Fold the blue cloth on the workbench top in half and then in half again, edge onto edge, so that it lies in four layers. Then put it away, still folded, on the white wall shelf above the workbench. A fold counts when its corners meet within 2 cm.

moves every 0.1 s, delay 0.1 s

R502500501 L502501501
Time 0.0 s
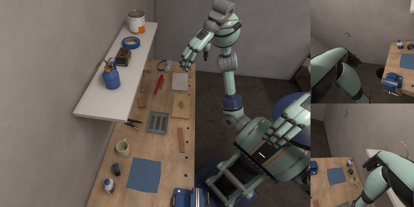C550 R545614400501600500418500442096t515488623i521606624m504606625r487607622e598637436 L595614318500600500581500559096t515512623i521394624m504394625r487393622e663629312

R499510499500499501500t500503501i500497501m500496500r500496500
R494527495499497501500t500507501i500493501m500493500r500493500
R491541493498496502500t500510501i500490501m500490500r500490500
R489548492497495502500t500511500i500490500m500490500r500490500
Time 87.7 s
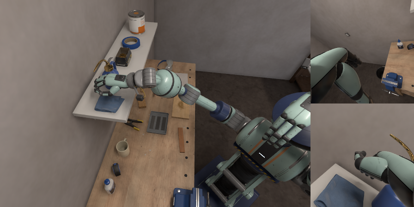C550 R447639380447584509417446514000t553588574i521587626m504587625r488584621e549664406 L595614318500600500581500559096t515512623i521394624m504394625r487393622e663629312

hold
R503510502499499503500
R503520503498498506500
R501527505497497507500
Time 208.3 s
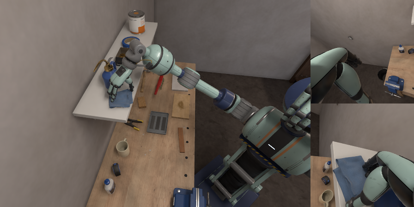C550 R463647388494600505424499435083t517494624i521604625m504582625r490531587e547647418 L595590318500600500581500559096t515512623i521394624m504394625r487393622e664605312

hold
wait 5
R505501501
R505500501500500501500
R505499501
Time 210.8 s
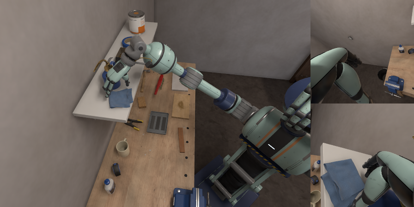C550 R458640389484598510423494436085t515493624i521605625m504582625r490531587e549642412 L595590318500600500581500559096t515512623i521394624m504394625r487393622e664605312

Rt519512500m499492503r499507511
Rt518510499m500485496r499508510
Rt513506498m501485495r499509510
Rt507502499m501485494r499510509
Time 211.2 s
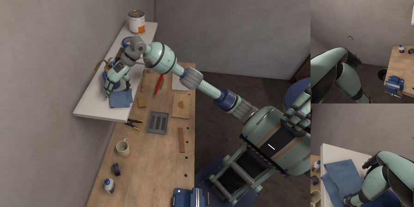C550 R458640388484598510423494436065t535504624i521602625m504566622r490540600e549642412 L595590318500600500581500559096t515512623i521394624m504394625r487393622e664605312

Rm501486493r499511509
Rm500487492r499512508
Rm500487492r499509506
Rm501488491r500506505
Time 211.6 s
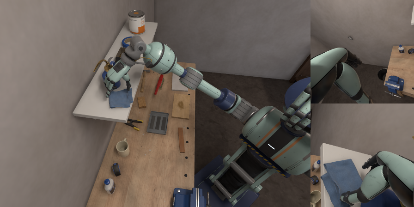C550 R458640388484598510423494436055t539505623i521602625m504548613r488554611e549642412 L595590318500600500581500559096t515512623i521394624m504394625r487393622e664605312

Rm501489490r500503504
Rm502490490r500503504
Rm500493491r500503504
Rm500496492r500504504
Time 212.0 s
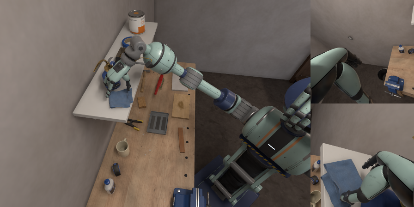C550 R458640388484598510423494436049t539505623i521602625m506535601r488558617e549642412 L595590318500600500581500559096t515512623i521394624m504394625r487393622e664605312

R507502500500501500500m500498494r500504503
R507502499499507500500m500500495r499504503
R508502498498513500500m500500495
R509503499497517500500
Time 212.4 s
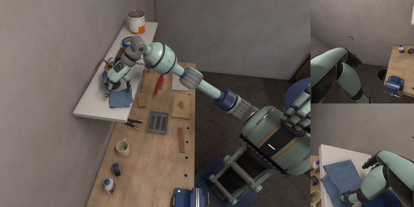C550 R459640388485598511418494444048t539505623i521602625m506533593r487563621e549644415 L595590318500600500581500559096t515512623i521394624m504394625r487393622e664605312

R508502498497518500500
R508501498497518499500
R508500497498517499500
R508500497498517499500
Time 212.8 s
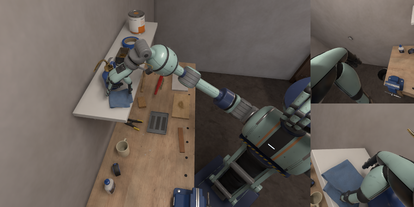C550 R461640387489599511406493467048t539505623i521602625m506533591r487564621e548646418 L595590318500600500581500559096t515512623i521394624m504394625r487393622e664605312

R507501497497517499500
R507501498497518499500
R507501498497518498500
R507500498497517498500
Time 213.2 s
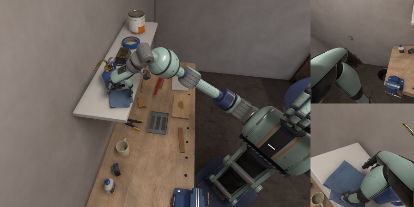C550 R463641385493599509400494492048t539505623i521602625m506533591r487564621e548645416 L595590318500600500581500559096t515512623i521394624m504394625r487393622e664605312

R508500498497517499500
R508501498498518499500e500493474
R508501497498518499500
R506501499498518499500
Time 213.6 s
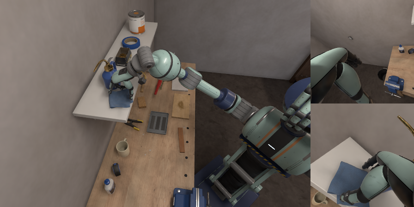C550 R464641384497600507402496518048t539505623i521602625m506533591r487564621e549643413 L595590318500600500581500559096t515512623i521394624m504394625r487393622e664604312

R505502499498517500500
R504503500498517500500
R504503500498518500500
R505504500498518500500
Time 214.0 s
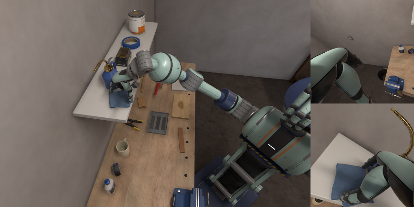C550 R465641383499600504409497542048t539505623i521602625m506533591r487564621e549641406 L595590318500600500581500559096t515512623i521394624m504394625r487393622e664604312

R505504499498517500500
R505504500499511500500
hold
hold
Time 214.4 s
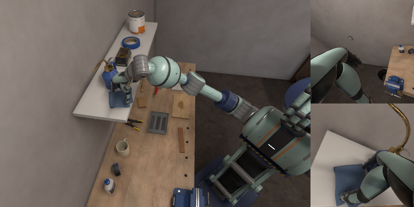C550 R465642382500600503418498557048t539505623i521602625m506533591r487564621e549640400 L595590318500600500581500559096t515512623i521394624m504394625r487393622e664604312

hold
hold
hold
R503504500497500502500
